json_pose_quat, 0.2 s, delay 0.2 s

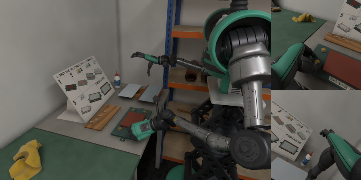R 477 -279 207, 71 -1 -70, 70 0 71, 96, tips 15 -36 107, 21 129 108, 4 130 109, -13 130 105, -30 121 89. L 389 152 26, 44 -51 -74, -77 -64 -1, 3, tips 17 -35 124, 16 -61 125, 7 -45 64, -10 -43 56, -22 -42 51. Base. Camera 178 829 579, 26 -87 -43, -96 -28 -1
{"right": {"position": [0.477, -0.279, 0.207], "rotation": [0.274, 0.654, 0.651, 0.271], "gripper": 0.096, "thumb": [0.015, -0.036, 0.107], "index": [0.021, 0.129, 0.108], "middle": [0.004, 0.130, 0.109], "ring": [-0.013, 0.130, 0.105], "little": [-0.030, 0.121, 0.089]}, "left": {"position": [0.389, 0.152, 0.026], "rotation": [0.147, 0.844, -0.396, 0.330], "gripper": 0.003, "thumb": [0.017, -0.035, 0.124], "index": [0.016, -0.061, 0.125], "middle": [0.007, -0.045, 0.064], "ring": [-0.010, -0.043, 0.056], "little": [-0.022, -0.042, 0.051]}, "base": [0.000, 0.000, 0.000]}

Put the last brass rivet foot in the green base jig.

{"right": {"position": [0.450, -0.278, 0.169], "rotation": [0.207, 0.684, 0.670, 0.204], "thumb": [0.015, -0.022, 0.117], "index": [0.021, 0.117, 0.118], "middle": [0.004, 0.115, 0.120], "ring": [-0.013, 0.116, 0.117], "little": [-0.029, 0.113, 0.096]}, "left": {"position": [0.388, 0.152, 0.025], "rotation": [0.147, 0.845, -0.396, 0.329], "gripper": 0.005, "thumb": [0.017, -0.034, 0.124], "index": [0.016, -0.062, 0.125], "middle": [0.007, -0.045, 0.065], "little": [-0.021, -0.042, 0.051]}}
